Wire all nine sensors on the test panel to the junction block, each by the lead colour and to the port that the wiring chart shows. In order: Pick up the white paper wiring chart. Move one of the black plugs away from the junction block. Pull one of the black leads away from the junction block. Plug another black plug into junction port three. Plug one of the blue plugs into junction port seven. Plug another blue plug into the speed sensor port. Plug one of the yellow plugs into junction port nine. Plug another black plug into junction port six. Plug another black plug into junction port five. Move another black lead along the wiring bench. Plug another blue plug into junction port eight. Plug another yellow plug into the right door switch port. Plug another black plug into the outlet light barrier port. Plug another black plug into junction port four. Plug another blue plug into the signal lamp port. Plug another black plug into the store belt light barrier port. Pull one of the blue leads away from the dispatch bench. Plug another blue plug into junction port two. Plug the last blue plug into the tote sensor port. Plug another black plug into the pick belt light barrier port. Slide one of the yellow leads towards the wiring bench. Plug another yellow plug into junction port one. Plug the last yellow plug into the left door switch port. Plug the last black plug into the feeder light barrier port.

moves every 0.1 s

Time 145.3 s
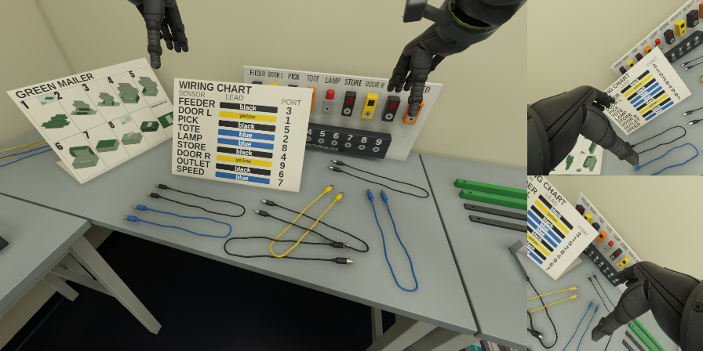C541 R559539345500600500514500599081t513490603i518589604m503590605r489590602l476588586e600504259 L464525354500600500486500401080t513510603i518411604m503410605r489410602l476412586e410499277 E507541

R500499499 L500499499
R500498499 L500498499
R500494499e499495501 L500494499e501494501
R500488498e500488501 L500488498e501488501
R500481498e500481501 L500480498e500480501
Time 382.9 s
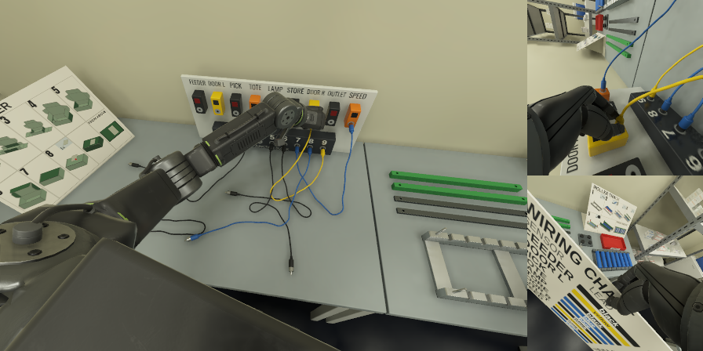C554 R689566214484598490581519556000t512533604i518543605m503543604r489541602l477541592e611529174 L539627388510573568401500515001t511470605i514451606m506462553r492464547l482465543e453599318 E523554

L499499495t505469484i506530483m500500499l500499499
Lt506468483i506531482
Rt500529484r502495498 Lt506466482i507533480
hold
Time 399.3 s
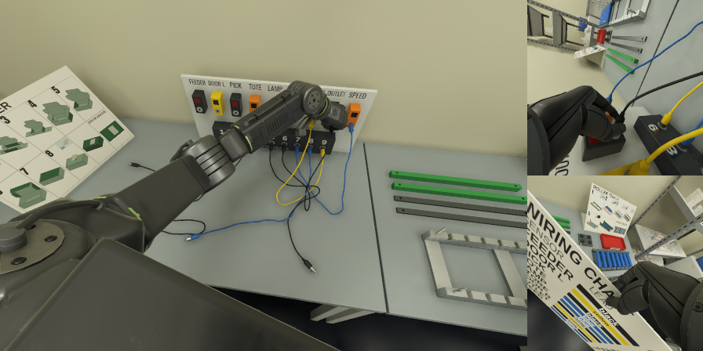C554 R689565214484598490581519556000t513534604i518543605m503543604r490542602l477541592e611529175 L554627386513584552403500523001t514470604i514451605m506462553r491464548l482465543e471591321 E523554

L497500509r500500499
L497500511
L497500510
hold
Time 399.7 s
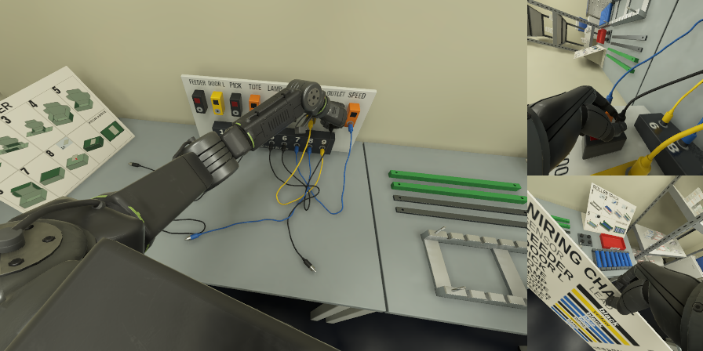C554 R689566214484598490581519556000t513534604i518543605m503543604r490542602l477541592e610529176 L554627388513585552403500523000t516469604i514450605m506462553r492464547l482465543e473589323 E523554

L497501507t499471485m500500499
hold
hold
hold
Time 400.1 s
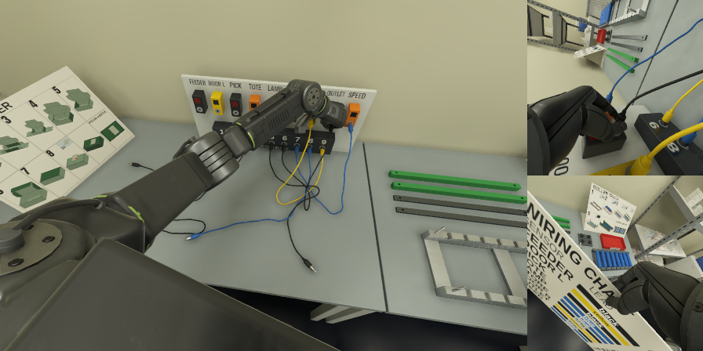C554 R689565214484598490581519556000t513534604i518543605m503543604r490542602l477541592e610529176 L554627388513585552403500523000t517469604i513450605m506462552r492464547l482465543e473589323 E523554

L497500508
L496500509
L496500509t497472485i506531482
Lt501470484i506530483
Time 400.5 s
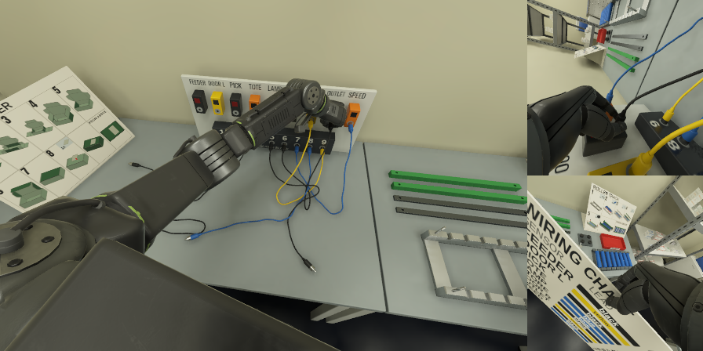C554 R689565214484598490581519556000t513534604i518543605m503543604r490542602l477541592e610529176 L554627389513585552403501523000t516469604i514450605m506462552r492464547l482465543e473588323 E523554

L497500506
hold
hold
L498501503
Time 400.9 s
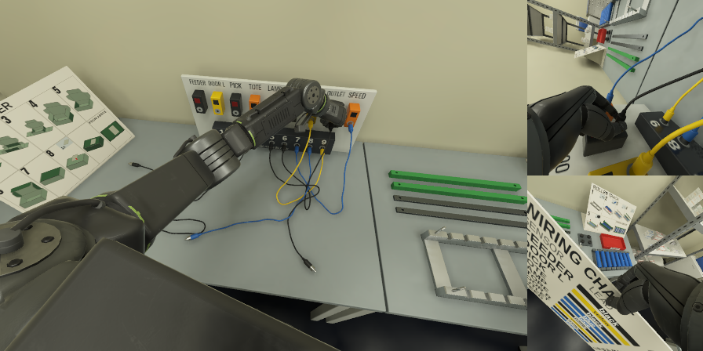C554 R689565214484598490581519556000t513534604i518543605m503543604r490542602l477541592e610529176 L554626389513585552403501523000t517469604i514450605m506462552r492464547l482465543e473588323 E523554

L498500500
L499500497
L499500495
L499500495
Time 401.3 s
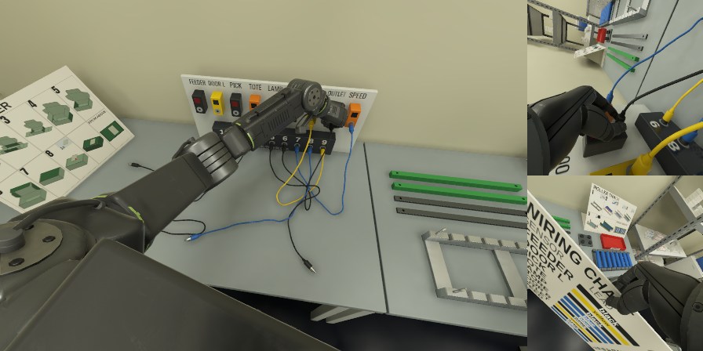C554 R689565214484598490581519556000t513534604i518543605m503543604r490542602l477541592e611529175 L554626388513584552403500523000t516469604i513450605m506462552r492464547l482465543e472589321 E523554

L499500495
hold
hold
L499499497t504469483
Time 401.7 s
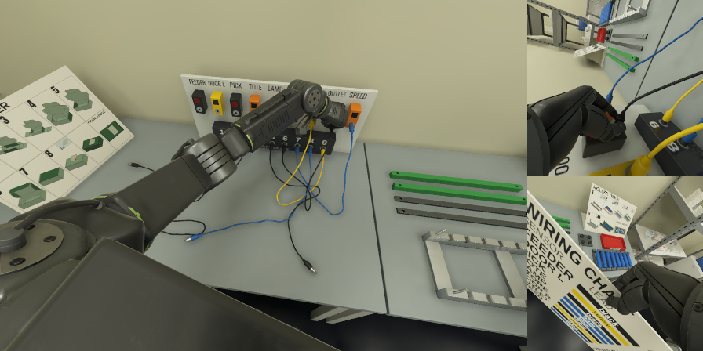C555 R689565213484598490581519556000t513534604i518543605m503543604r490542602l477541592e610529174 L554627387513584552403500523000t514469604i513450605m506462552r492464547l482465543e472590321 E523554

hold
L499499498t502483493i503516493
L500499501t499500500i500501500
L500499502t500501500i500499500
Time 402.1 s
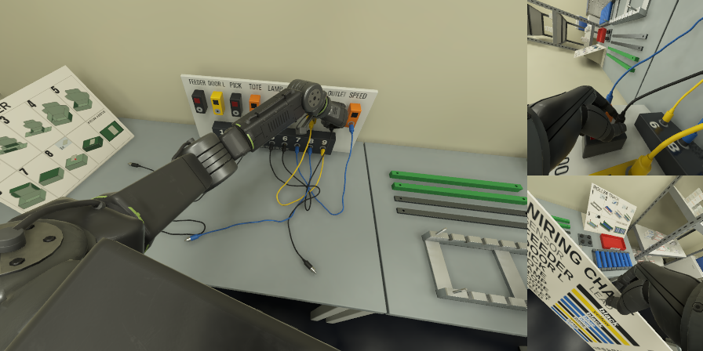C554 R689565213484598490581519556000t513534604i518543605m503543604r490542602l477541592e611529174 L554626387513584552403500523003t515471604i513449605m506462552r492464547l482465543e472589321 E523554

L500499502t500501500i500498500
Lt500501500i500498500
Lt499501499i499497500
Lt498506499i499494500m500501504r500502502l500502502
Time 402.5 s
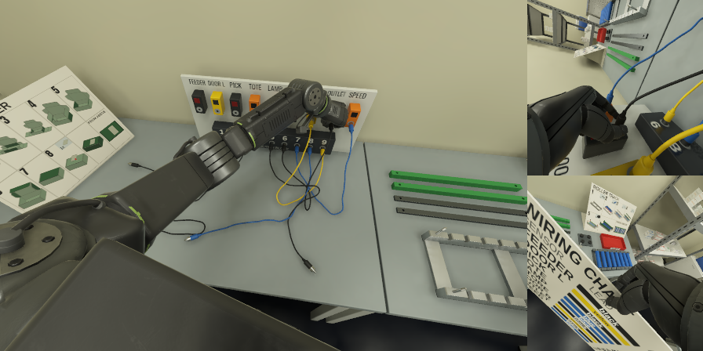C554 R689565214484598490581519556000t513534604i518543605m503543604r490542602l477541592e610529175 L555627388513585552403500523006t515474604i513447605m506462552r492464547l482465543e473589321 E523554

L498499500t498507500i500496500r500503503l500501502
L497494497t498506500i500497500m500501506r500501505l500502505
L496487492t499502500r500500504l500500503
Rt501531482m500495498 L491481488501499500500r500500503
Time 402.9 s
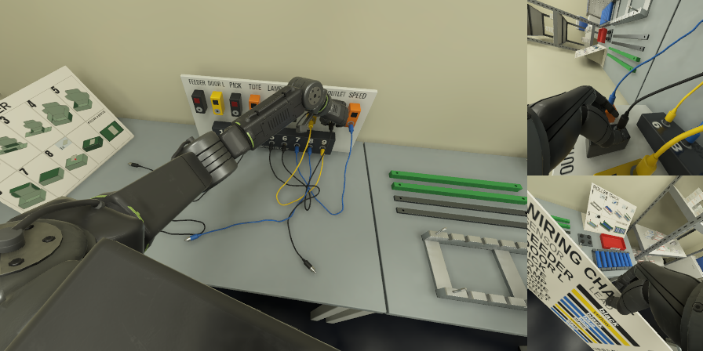C554 R689565214484598490581519556000t513534604i518543605m503543604r490542602l477541592e610529174 L554624387513584552403500523014t513480604i513442605m506464558r492466552l481467547e472589321 E523554

L484480486501497500500m499500502l501500501
L471484488502494499500r500500502
Rl501499499 L455492491503489499500m500500502l500500501
L441499493504486499500m500500502r500500502l500500501
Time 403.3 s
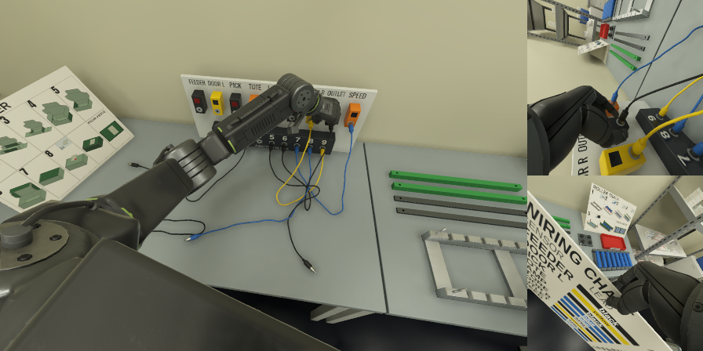C554 R689565214484598490581519556000t512534604i518543605m502543604r490542602l477541592e610529174 L546620383510583555401500517014t513480604i513442605m505464560r492466554l482467548e461593321 E523554

L434503494504484500500l500500501
L432504495504483500500
L432504495504483500500m500499501l500500501
L432504495504483500500
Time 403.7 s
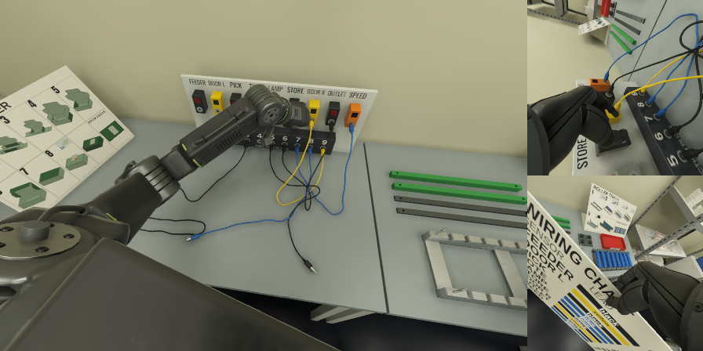C554 R689565214484598490581519556000t512534604i518543605m502543604r490542602l477541591e611529175 L522621382498580560400501495014t513480604i513442605m505464562r492466555l482467549e442600316 E523554

L431504496505482501500
Ri498477486r500497499 L431504496505482501500
Rm501495497l499500500 L431504496505482502500
L431505496504483502500
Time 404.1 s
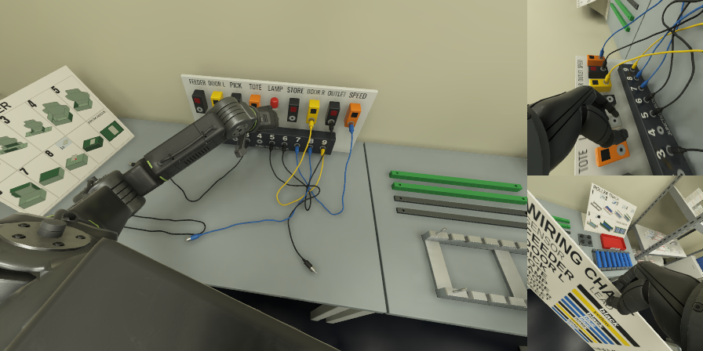C554 R689565214484598490581519556000t512534604i517543605m502543604r489542602l477541591e611529175 L501622381486576563403501477014t513480604i513442605m505463562r492466555l482467550e425602308 E523554

L431505496504483502500
L432505496504483502500
Rr501496499l502499500 L432504496504482503500
L432504496504482503500
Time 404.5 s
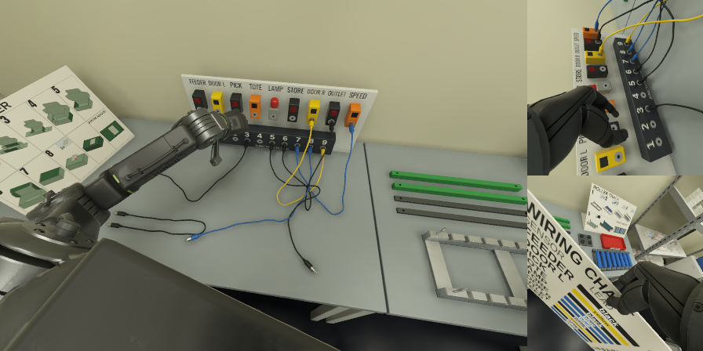C554 R689565214484598490581519556000t512534604i517543605m503543604r489541603l477541591e611529175 L476623380470573562410501456014t513480604i513442605m505463562r492466555l482467550e411600299 E523554

L431504497504482503500
L431505497504482503500
Rr501496498l499500500 L431504497504482504500
L431504497504482504500e477490474
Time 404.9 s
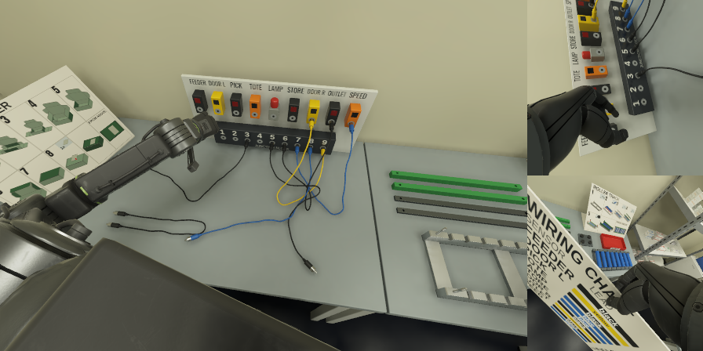C554 R690565214484598490581519556000t512534604i517543605m503543604r489541603l477541591e611529175 L456625379458569559419501441014t513480604i513442605m505463562r492466555l482467550e400595291 E523554

L431504497504482504500
L431505497504482504500
L430505497503482505500
L430505497503482505500
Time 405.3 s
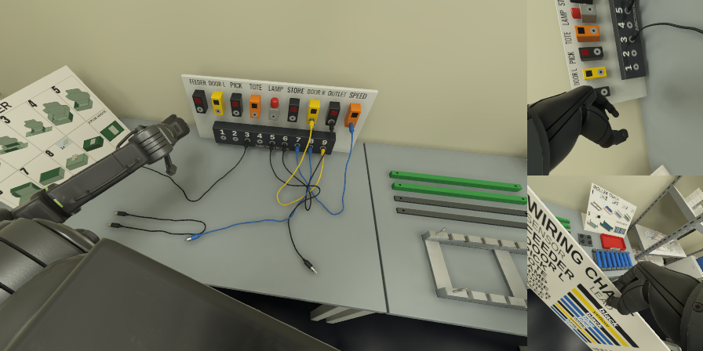C554 R690565214484598490581519556000t512534604i517543605m503543604r489541603l477541591e611529175 L433626378444565552432501426014t513480604i513442605m505463562r492466555l482467550e393592282 E523554

L430505497503482505500
L431505497503482505500
L431505497503482505500
L437504497502484504500
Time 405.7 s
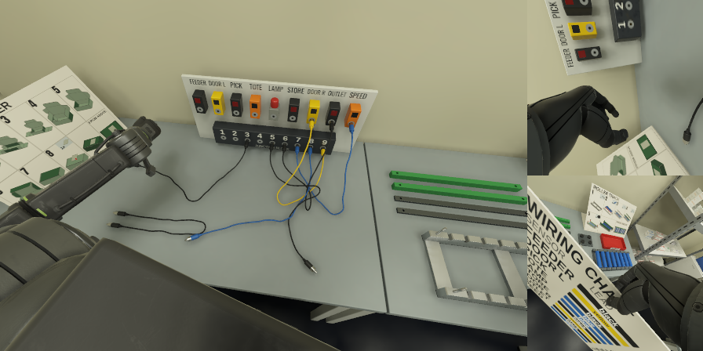C554 R690565214484598490581519556000t512534604i517543605m503543604r489541603l477541591e611529175 L410627378432560541448500414014t513480604i513442605m505463562r492466555l482467550e390591276 E523554

L448504497501486503500
L464503497501490503500
L480502498
hold
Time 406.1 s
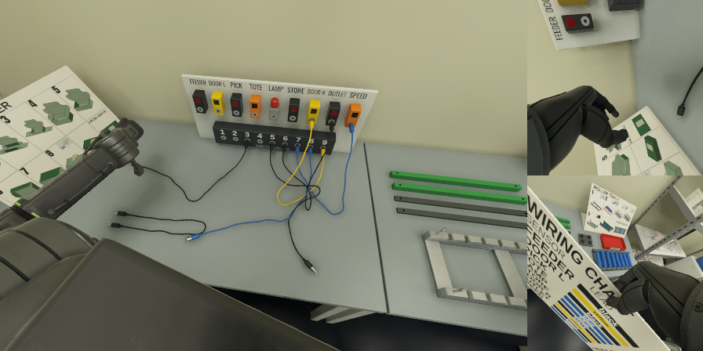C554 R690565214484598490581519556000t512534604i517543605m503543604r489541603l477541591e612529175 L396628377425558533459500409014t513480604i513442605m505463562r492466555l482467550e390592273 E523554

hold
hold
hold
hold
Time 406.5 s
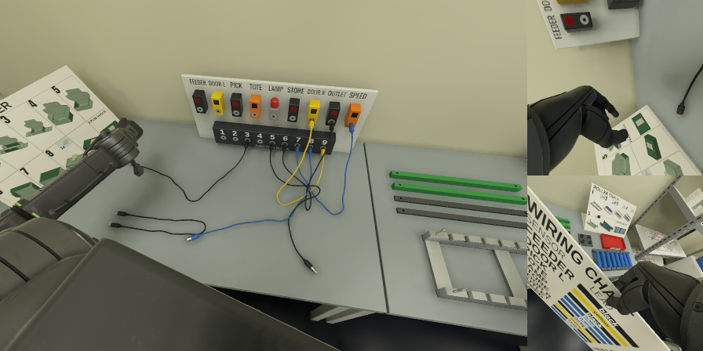C554 R690565214484598490581519556000t512534604i517543605m503543604r489541603l477541591e611529175 L396628377425557533460500408014t513480604i513442605m505463562r492466555l482467550e390592273 E523554

L498505491500499499500
L497510480500497498500
L496518465500494497500
L496524455500493496500
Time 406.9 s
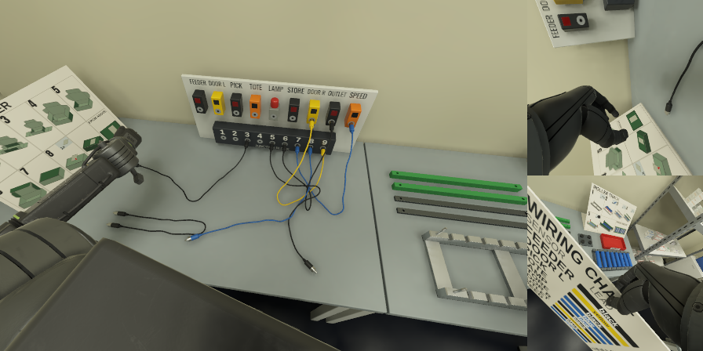C554 R690565214484598490581519556000t512534604i517543605m503543604r489541603l477541591e611529175 L395631371425559531463501407014t513480604i513442605m505463562r492466555l482467550e390594268 E523554

L496530449499492495500e507514457
L495533447499491495500e510513455
L495535448500491496500e513514455
L495537449500491496500
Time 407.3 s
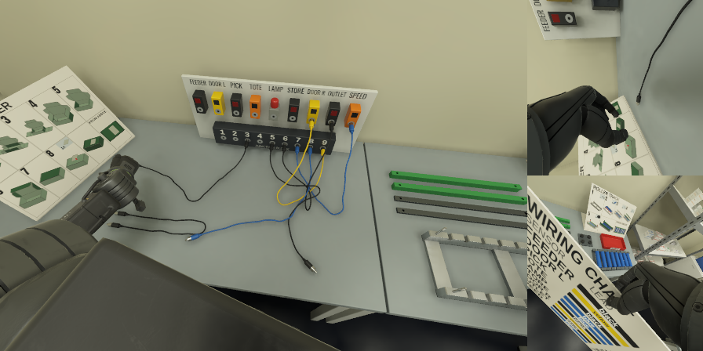C554 R690565214484598490581519556000t512534604i517543605m503543604r489541603l477541591e611529175 L394643352426563522473502404014t513480604i513442605m505463562r492466555l482467550e393599253 E523554

L496539451500492496500
L496538454499492496500
L496533462500494497500
L497525472500495498500
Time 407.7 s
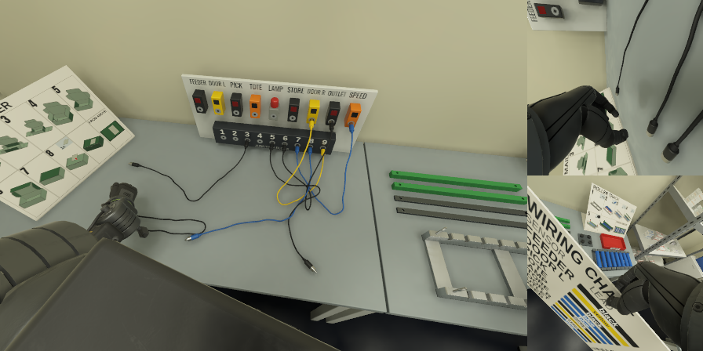C554 R690565214484598490581519556000t512534604i517543605m503543604r489541603l477541591e611529175 L393655337427566516481503402014t513480604i513442605m505463562r492466555l482467550e400603239 E523554

L498516484
hold
L499503498
hold
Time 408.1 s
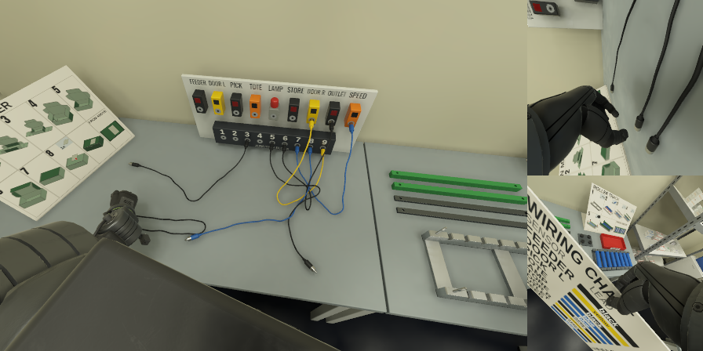C554 R690565214484598490581519556000t512534604i517543605m503543604r489541603l477541591e611529175 L393658334427567515483503402014t513480604i513442605m505463562r492466555l482467550e402604236 E523554

hold
hold
hold
hold
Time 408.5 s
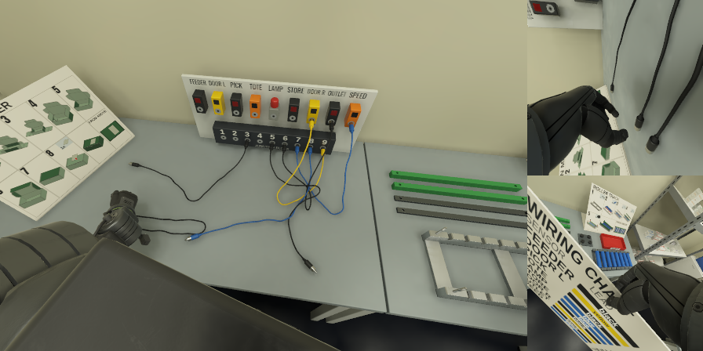C554 R690565214484598490581519556000t512534604i517543605m503543604r489541603l477541591e611529175 L393658334427567515483503402014t513480604i513442605m505463562r492466555l482467550e402604236 E523554

L499501501
hold
hold
hold
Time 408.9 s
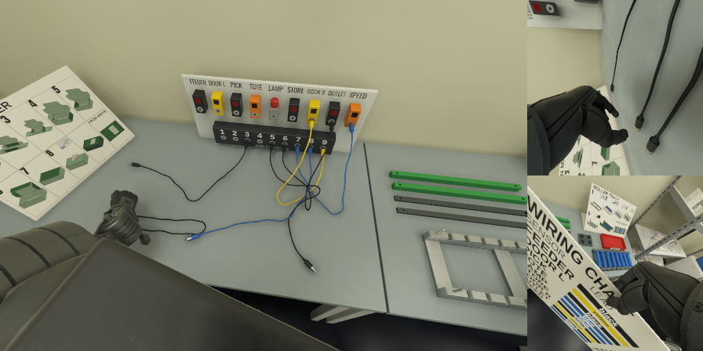C554 R690565214484598490581519556000t512534604i517543605m503543604r489541603l477541591e611529175 L393658334427567515483503402014t513480604i513442605m505463562r492466555l482467550e402605236 E523554

L495508501
L491515501
L490521501
L491522502
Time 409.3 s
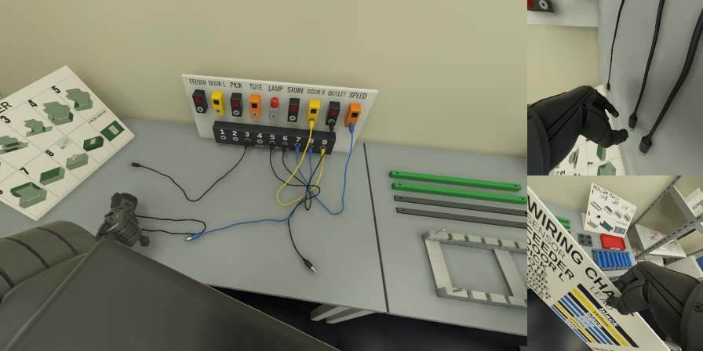C554 R690565214484598490581519556000t512534604i517543605m503543604r489541603l477541591e611529175 L390663334427567515483503401014t513480604i513442605m505463562r492466555l482467550e403606237 E523554

L494521501
L496518501
L498512500
L499506500499500499500
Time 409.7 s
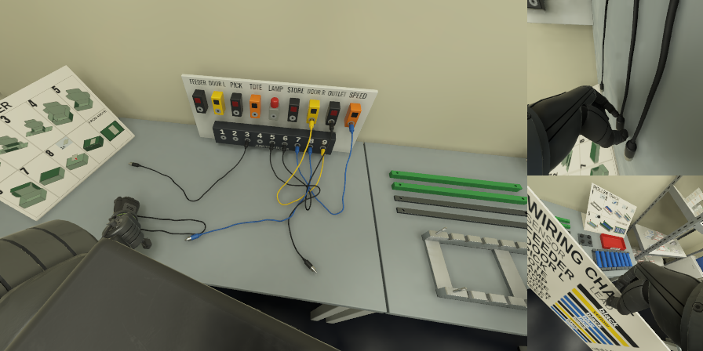C554 R690565214484598490581519556000t512534604i517543605m503543604r489541603l477541591e611529175 L389668335427567515483503401014t513480604i513442605m505463562r492466555l482467550e406608238 E523554

hold
Lt500499501
L499501500500500500500
hold
Lt501500500
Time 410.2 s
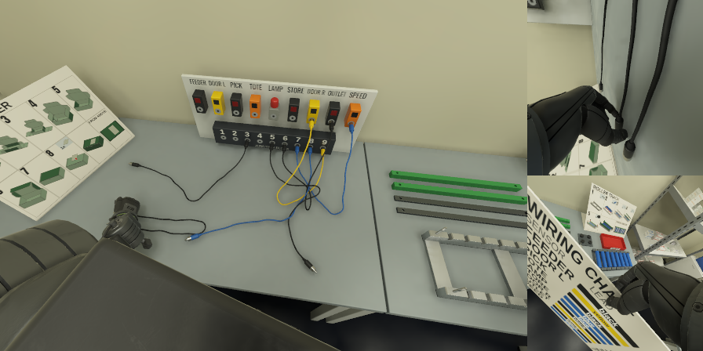C554 R690565214484598490581519556000t512534604i517543605m503543604r489541603l477541591e611529175 L389668334427567514483503401013t512479605i513442605m505463562r492466555l482467550e406608238 E523554

hold
hold
L498500501t502500500
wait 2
L498500500
Lt501495500i500505500
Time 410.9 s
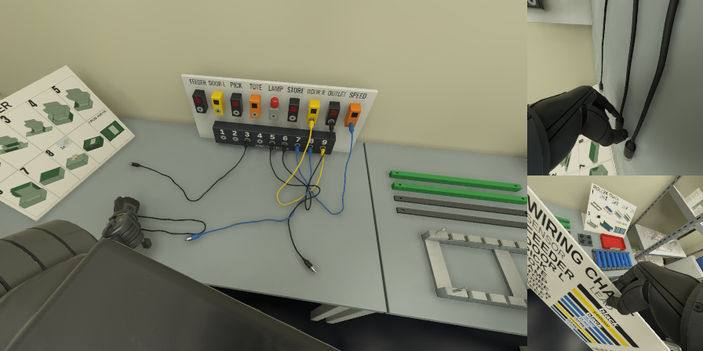C554 R690565214484598490581519556000t512534604i517543605m503543604r489541603l477541591e611529175 L389668335427567514483503401014t513479605i513442605m505463562r492466555l482467550e406608238 E523554

Lt500495500
Lt500495500i500505500
Lt500495500i501505500
L499501500t500495500i501505500
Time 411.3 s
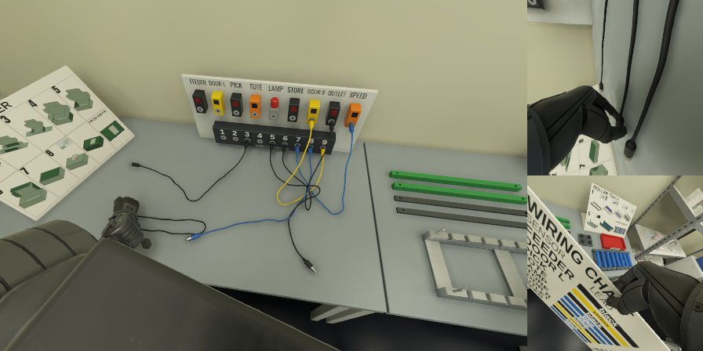C554 R690565214484598490581519556000t512534604i517543605m503543604r489541603l477541591e611529175 L389668335427567514483503401005t513474605i513448606m505463562r492466555l482467550e406608238 E523554

Lt500495500i501505500e498498501
Lt500496499i500504499
Lt501492497i501509497m500500498r500500498l501500499
Rt501530483i498478487l501500500 Lt502487495i502514494m500500497l501500498
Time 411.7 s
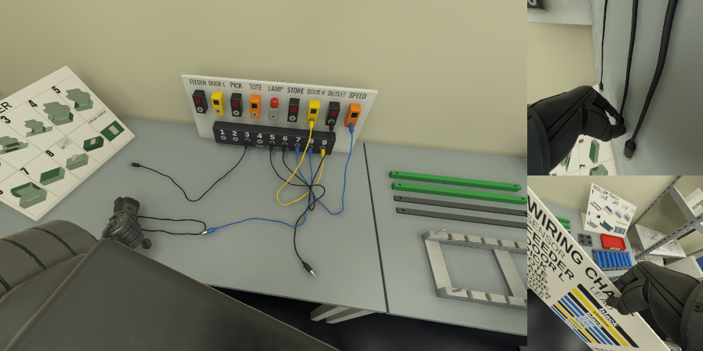C554 R690566214484598490581519556000t512534604i517543605m503543604r489541603l477541591e611529175 L389668335427567514483503401003t512472605i513449606m505463562r492466555l482467550e405608238 E523554

Lr500500497
Lt502485495i502513495m500500497l500500498
Lr500500498l500500498
Lm500500497r500500498
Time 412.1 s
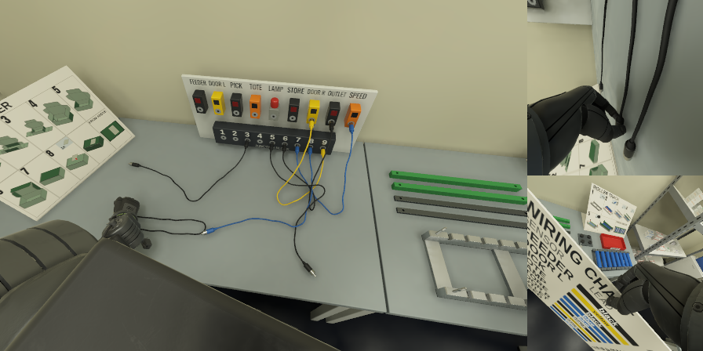C554 R690566214484598490581519556000t512534604i518543605m503543604r489541603l477541591e611529175 L389668334427567514483503401002t513472604i513451605m505463558r492466552l482467547e405608238 E523554

Lr500500498l501500498
hold
Lm500500498r500500498l500500498
L499499500
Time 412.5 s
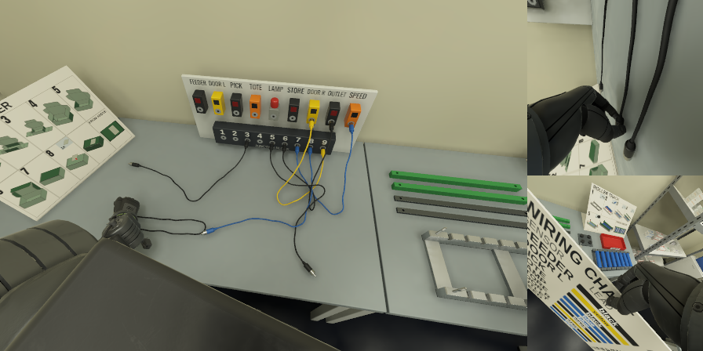C554 R690566214484598490581519556000t512534604i518543605m503543604r489541603l477541591e611529175 L389668334427567514483503401002t513472604i513451605m505463556r492467550l482466545e405608238 E523554

L499490500
L499480500m500500498r500499499l500499499
L498473500
L499473500
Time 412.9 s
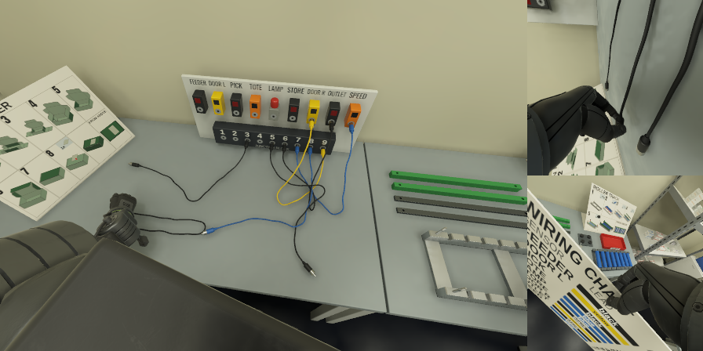C554 R690566214484598490581519556000t512534604i518543605m503543604r489541603l477541591e611529175 L389662334427567514483503401002t513472604i513451605m506463554r492466548l482466544e403605237 E523554

L498481500
L499490501m500499499r500499499l500499499
hold
hold
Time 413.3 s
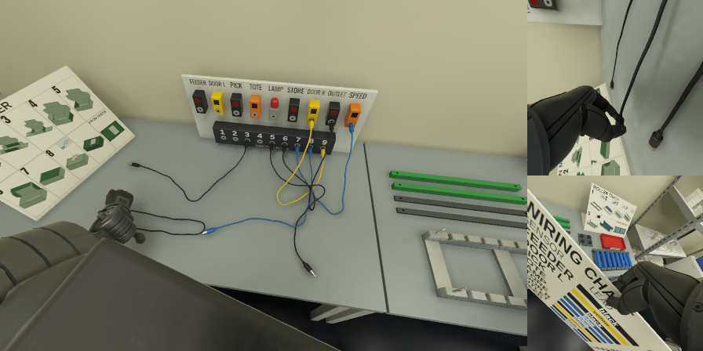C554 R690565214484598490581519556000t512534604i518543605m503543604r489541603l477541591e611529175 L389658335427567514483503401003t513472604i513451605m506462553r492465547l482465543e401603237 E523554

Rm501494497r501495497l499499500
Lr499499499
L504498501500502500500
L513494504500507500500
L526488508500513500500
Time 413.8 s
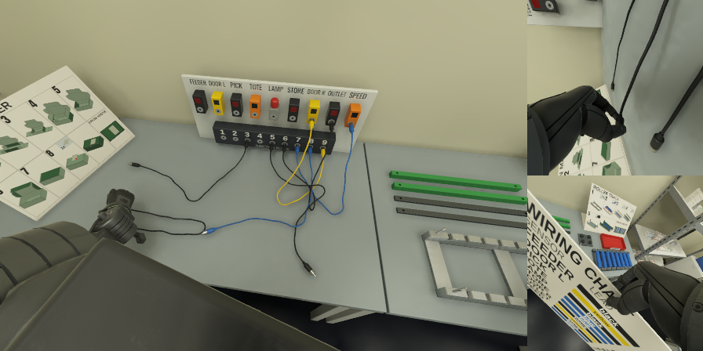C554 R690565214484598490581519556000t512533604i518543605m503543604r489541602l476540592e611529175 L391657335428567516481503402003t513472604i513451605m506462553r491464547l482465543e400603237 E523554

L539483512500519500500e484486508
L549478515499524500500e480483513
L554476517499527500500e478481519
Rr501496498l501500500 L556475518499528500500e478480524
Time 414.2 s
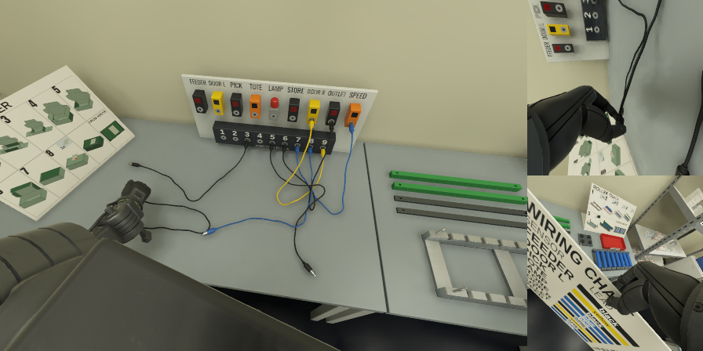C554 R690565214484598490581519556000t512533604i518543605m503543604r489541602l476540592e611529175 L406650340433567533457502410003t513472604i513451605m506462553r491464547l482465543e395598240 E523554

L556475518499528500500e478479530
L556475518499528500500e479478536
L556476518499528500500e480478541
L556477519499528500500e483478547
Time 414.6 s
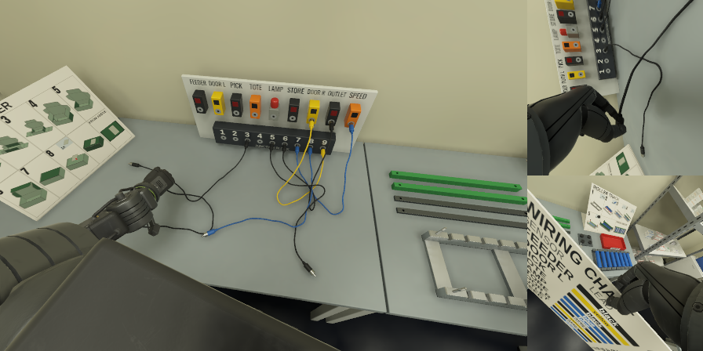C554 R690566214484598490581519556000t512533604i518543605m503543604r490541602l477541592e611529175 L426642347447567552431501428003t513472604i513451605m506462553r491464547l482465543e388591252 E523554

L556481520499527500500e488480552
L558486521499527499500e494482556
L558493522500527499500
L557500524500527499500
